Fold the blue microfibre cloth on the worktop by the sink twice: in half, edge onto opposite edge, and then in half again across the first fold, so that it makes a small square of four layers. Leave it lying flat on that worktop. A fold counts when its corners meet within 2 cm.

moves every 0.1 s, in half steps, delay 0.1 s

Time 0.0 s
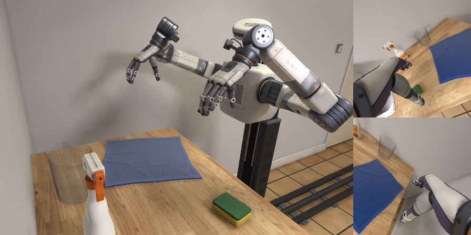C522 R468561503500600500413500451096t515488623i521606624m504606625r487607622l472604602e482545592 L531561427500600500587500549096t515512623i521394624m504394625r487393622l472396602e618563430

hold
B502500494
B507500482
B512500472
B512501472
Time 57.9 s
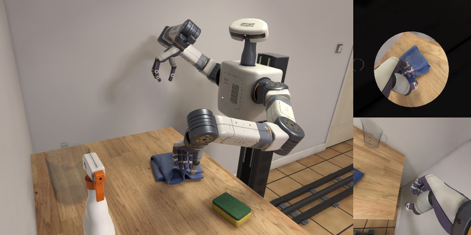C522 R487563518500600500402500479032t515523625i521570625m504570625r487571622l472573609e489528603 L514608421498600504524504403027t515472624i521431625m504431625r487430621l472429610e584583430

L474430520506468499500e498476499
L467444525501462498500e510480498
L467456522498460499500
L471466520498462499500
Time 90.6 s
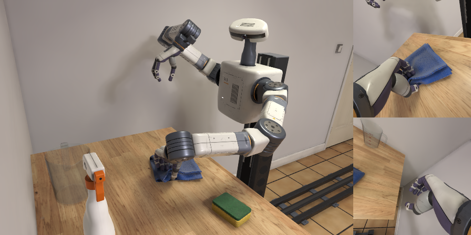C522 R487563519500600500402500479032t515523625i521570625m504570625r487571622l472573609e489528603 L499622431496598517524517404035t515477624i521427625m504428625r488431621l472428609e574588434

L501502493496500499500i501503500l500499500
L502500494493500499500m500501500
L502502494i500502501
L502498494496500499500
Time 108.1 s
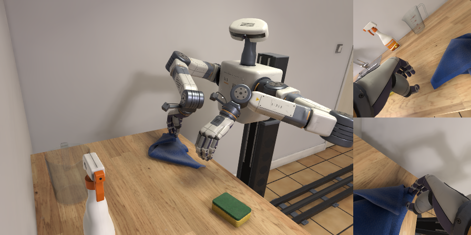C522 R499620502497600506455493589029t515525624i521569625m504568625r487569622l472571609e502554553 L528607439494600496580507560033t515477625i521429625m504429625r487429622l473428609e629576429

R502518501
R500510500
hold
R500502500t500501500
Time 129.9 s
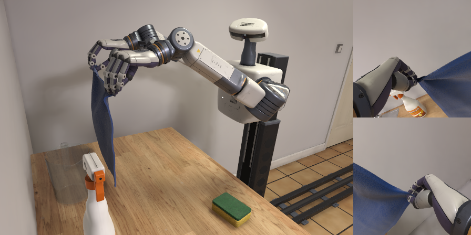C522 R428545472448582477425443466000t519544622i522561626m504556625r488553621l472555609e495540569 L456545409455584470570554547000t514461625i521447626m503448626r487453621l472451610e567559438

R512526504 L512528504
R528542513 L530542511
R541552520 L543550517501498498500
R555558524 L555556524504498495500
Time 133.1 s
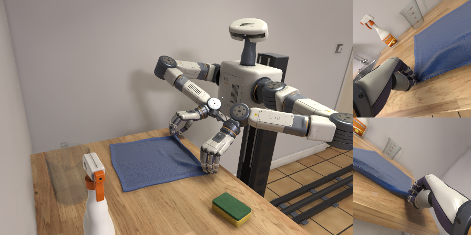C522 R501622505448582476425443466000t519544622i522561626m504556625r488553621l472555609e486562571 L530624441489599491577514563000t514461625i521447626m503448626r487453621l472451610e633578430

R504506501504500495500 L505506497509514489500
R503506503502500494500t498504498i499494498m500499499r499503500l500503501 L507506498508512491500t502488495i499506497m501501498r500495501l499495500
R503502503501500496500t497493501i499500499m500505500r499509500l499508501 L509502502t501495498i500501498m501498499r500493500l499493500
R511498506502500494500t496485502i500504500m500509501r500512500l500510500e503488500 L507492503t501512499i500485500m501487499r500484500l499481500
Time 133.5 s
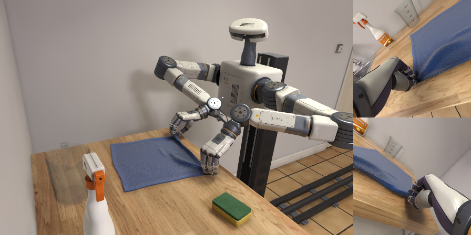C522 R502623505450584477424445465000t519543622i521561626m504557625r487555621l472556609e486562571 L531625441494600496581507558000t515461625i521446626m504447625r487451622l472449609e634577431

R521492509505500491500i500503500m500507501r500508500e504480498 L507482503t500504500i500495499m500494500r500492500l502494500
R525484510508500483500t498488501i500505500m500506500r500506500l501507500e503466505 L504474501498504499500t500515500i500486499m500486500r501487500l501489500
R522478508512500476500i500504500m500504500r500504500l501506500e499458517 L503470500500506497500t500506500i500496499m500495500r500494500
R511470506514500470500t500496500r500504500e495458532 L500466500503508497500t500508500i500493500m500493500r500491500l500492500
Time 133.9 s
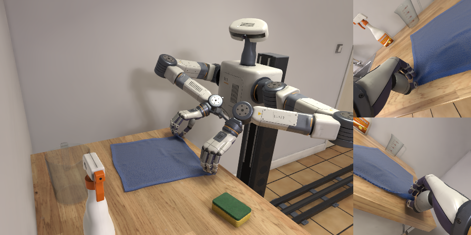C522 R506621507457588481420453463022t515528624i521565625m504565625r487565621l472567609e487557572 L532621441494600496582507557021t515471624i521435625m504435625r488437622l472435610e635576431

R503462503513500467500t500497500i500504500m500504500r500504500l500504500 L497462500503510497500m500496500r500494500l500494499
R494454498515500466500l500503500 L494458498503510497500r500496500
R485448493515500466500t500498500r500502500l500503500 L488456496504508495500
R470444486513500467500 L479450491504510495500i500499500l500499500
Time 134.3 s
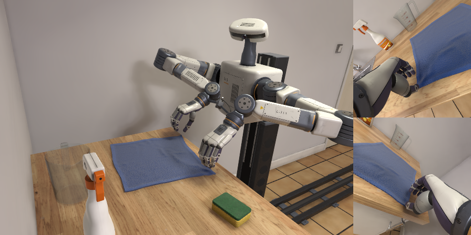C522 R507614507477597490412475460030t515525624i521570625m504570625r487570621l473572609e484551581 L532613441496600498585504552031t515476624i521431625m504430625r487430622l472428609e634576431

R455440479512500469500e493490531 L467444487502512494500e459496487
R443446475510500475500e492492532 L460448483501512496500
R439458474507500482500e495494522 L460458483500512497500
R446472477506500489500e497498513 L467474484501510498500
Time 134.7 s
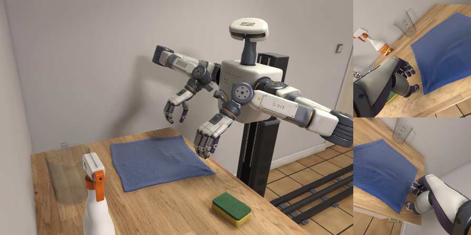C522 R498603503498600499409497459031t515524624i521570625m504570625r487570621l473573609e482549588 L525603438500600500590500544032t515476624i521430625m504430625r487429622l472427609e625576428

R460480483502500494500 L476480488500508500500
R482492491 L488490493
hold
hold
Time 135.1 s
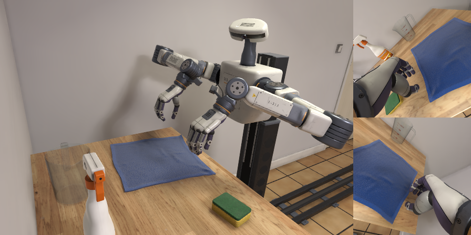C522 R493600501501600500409500459031t515524624i521570625m504570625r487570621l473573609e482549588 L522600437500600500591500541032t515476624i521430625m504430625r487429622l472427609e622576428

R500500500
hold
R490500497 L490502497e493494497
R476500491 L473500492
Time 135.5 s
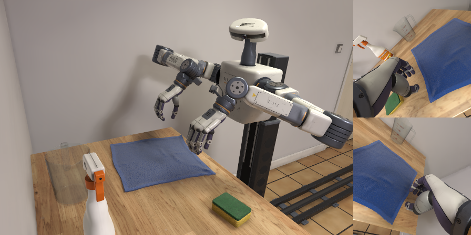C522 R492600501500600500409500459031t515524624i521570625m504570625r487570621l473573609e482549588 L521600436500600500591500541032t515476624i521430625m504430625r487429622l472427609e621576428

R453500482 L450500483501502498500
R430500475501502498500 L424500473
R413500468501504498500 L404500466501504498500
R404500464 L394500463
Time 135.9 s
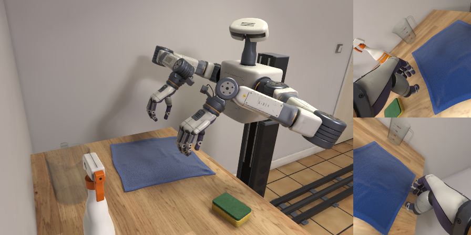C522 R481600496501600501408501460031t515524624i521570625m504570625r487570621l473573609e481551587 L509600432501600501592499540032t515476624i521430625m504430625r487429622l472427609e609576426

R399500463500504500500 L391500464500504500500e400498507
R399498463 L391500464e400494512
R399502463499504502500 L392502462499504502500
R401508464 L392508462
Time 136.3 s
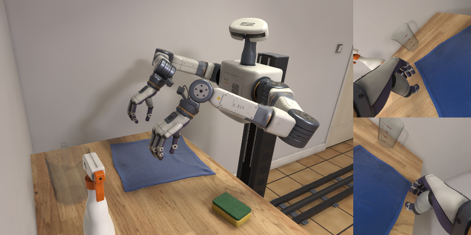C522 R461600489501600501408502462031t515524624i521570625m504570625r487570621l473573609e483554582 L488600425501600501593498538032t515476624i521430625m504430625r487429622l472427609e589576428

R408520465500504500500 L398520464
R420534469 L411534470498502499500
R438542476 L432540476
R455534482499502502500 L453534482499502502500
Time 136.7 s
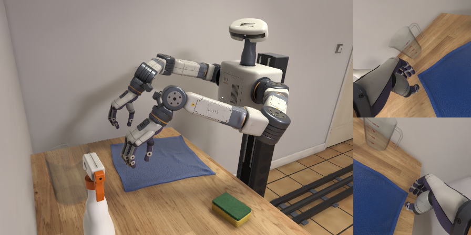C522 R445606483502600501407502464031t515524624i521570625m504570625r487570621l473573609e485560573 L470606418503600501593497536032t515476624i521430625m504430625r487429622l472427609e571577434

R473522489 L472522487
L488510493
hold
hold
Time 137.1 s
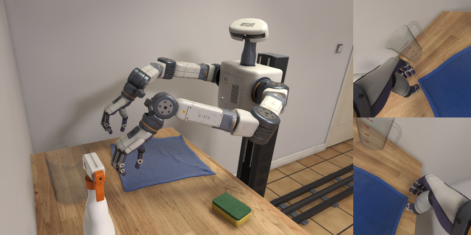C522 R442608481502600501407502464031t515524624i521570625m504570625r487570621l473573609e486562571 L467609417501600501593498536032t515476624i521430625m504430625r487429622l472427609e568578436

hold
R491518498 L494518498
R485540496 L490538497
R484564495 L485562496e491520505
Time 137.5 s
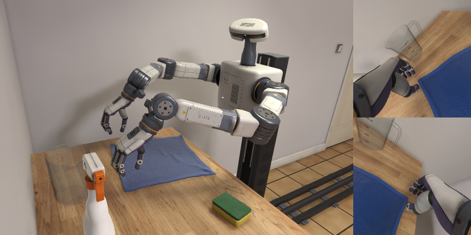C522 R441611481501600501407502464031t515524624i521570625m504570625r487570621l473573609e486564570 L466611416501600501593499536032t515476624i521430625m504430625r487429622l472427609e568580436

R484572495500498500500 L487574494e493526505
R490564497e498544496 L493564497e496520502
R496548499e497542500 L498550499e502522501
R500532500e499530502 L500530500e503512500
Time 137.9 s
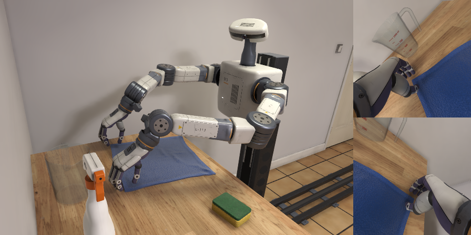C522 R438624480502600501407502463031t515524624i521570625m504570625r487570621l473573609e486572569 L464624416501600501593498536032t515476624i521430625m504430625r487429622l472427609e567584437

R502522501 L502524501e500512500
R500514500
hold
R498508499t500498500 L498510499
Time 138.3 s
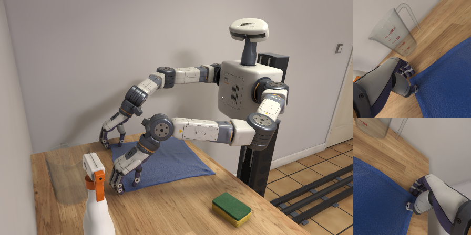C522 R439626480501600501407502463030t515525624i521570625m504570625r487570621l473573609e486574569 L464625416501600501593499536031t514475624i521430625m504430625r487429622l472427609e567585437

hold
Lt501502500
R500508500t500503501i500496500m500495500r500495500l500495500 L501510498t501496500i500504500m500505500r500505500l500505500
R502508501 L503510500
R504508501i500496500m500495500r500495500l500495500 L504510501i500504500r500505500l500505500
R504508501t500504500i500496500m500495500r500495500l500495500 L504510501t501497500i500504500m500505500r500505500l500505500
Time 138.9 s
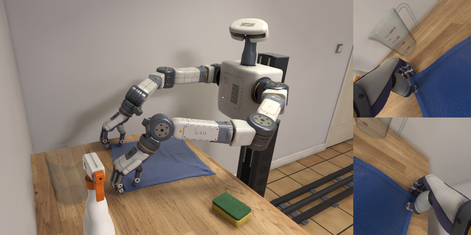C522 R439626481502600501407502463024t515527624i521567625m504566625r487566621l473569609e486574569 L465625416501600501593499536025t514473624i521433625m504434625r487434622l472432609e568585437

R504510501t500504500i500496500m500495500r500495500l500495500 L504510501t501497500i500504500r500505500l500505500
R504508501t500504500i500496500m500495500r500495500l500495500 L504510501i500504500m500505500r500505500l501505500
R504508501t500504500i500495500m500495500r500495500l500495500 L506510502t500498501i500505500m500505500r500505500l501505500
R503508503t500504500i500495500m500495500r500495500l500495500 L506510502t501498501i500505500m500505500r500505500l500505500
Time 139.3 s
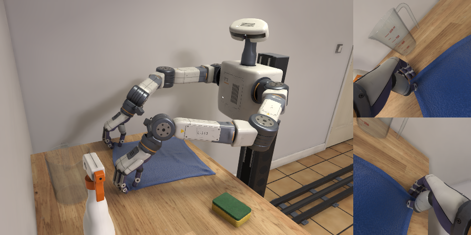C522 R440626481502600501407502463014t515532624i521562625m504560626r487560621l472563609e485574570 L466625417501600500593499536016t514469623i521438625m504439625r487440622l472438609e569585436

R505508504t500504500i500495500m500494500r500495500l500495500 L507510501t501498501i500505500m500505500r500506500l500505500
R506508502t500504500i500495500m500494500r500495500l500495500 L507510501t501498501i500505500m500505500r500506500l500505500
R506508502t500503501i500494500m500494500r500495500l500495500 L507510501t501498501i500505500m500505500r500506500l500505500
R504508501t500503500i500494499m500493499r500495500l500494500 L506510502t500498501i500506500m500505500r500506500l500505500
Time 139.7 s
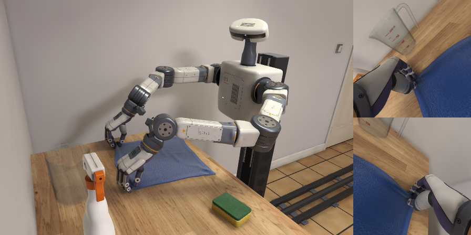C522 R442626482501600501407501464004t515537624i521557626m504555626r487554622l472556609e485573571 L467625417501600500593499536005t515463624i521443626m504444626r487447622l472444609e571585435

R504510501t500504500i500493499m500492499r500495500l500494500 L504510501t500497500i500507499m500506499r500506500l500505500
Rt500503500i500492499r500495500l500495500 Lt500495500i500508499m500507499l500505500
Rt500502499m501497498 Lt500496500i499508498m500507499
Rt500505499i499495499m501495498 Lt501494498i499506498m500504498
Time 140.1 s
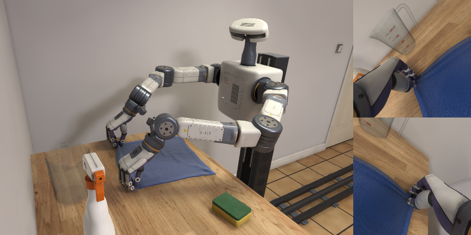C522 R442625482501600500407501463002t515536626i522554627m503551627r487548622l472550610e484573572 L468625417501600500593499536001t514463625i522446627m504447627r487453622l472450609e571585435

Rt501512497i499493498m501493497 Lt502486496i499510497m501507497
Rt501519494i498490496m501491496 Lt503479492i499513495m501508495
R500510500t502523492i499488495m501490495 Lt503478492m501509496
R500500500 L501502498
